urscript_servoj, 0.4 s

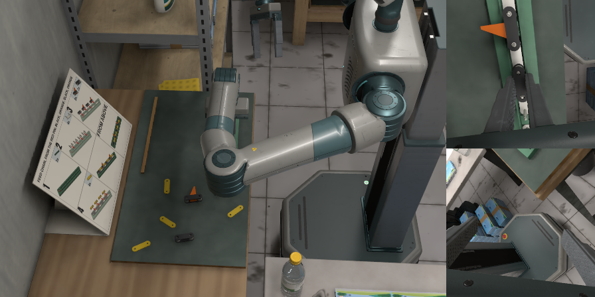R joints 46 83 -54 136 -65 60 -172, 359 -247 105, -8 68 -73, 51 -60 -61, 128. L joints 88 28 -95 121 85 -86 2, 481 76 47, 0 0 -100, -100 1 0, 15. Torso joints 687. Base. Camera 399 1239 1496, 5 -61 -79, -100 -5 -3
servoj([0.8086, 1.4518, -0.9488, 2.3669, -1.1293, 1.0400, -2.9982]) # right
rq_move(0) # right
servoj([1.5325, 0.4943, -1.6587, 2.1089, 1.4878, -1.4958, 0.0381]) # left
rq_move(225) # left
set_torso([0.687])
set_base([0.000, 0.000, 0.0000])

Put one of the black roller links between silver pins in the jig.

servoj([1.5299, 0.4958, -1.6607, 2.1081, 1.4838, -1.4945, 0.0362]) # left
rq_move(236) # left
set_base([0.000, 0.000, -0.0003])
